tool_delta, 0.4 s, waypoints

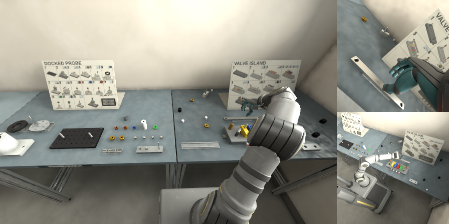R 438 483 500, 0 100 0, -5 0 100, 31, tips 13 18 105, 18 61 105, 4 61 105. Base. Camera 551, 0 69 72, 100 0 0

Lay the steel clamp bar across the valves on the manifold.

R500498550500500503501t500500500i500500500m500500500 B500500500
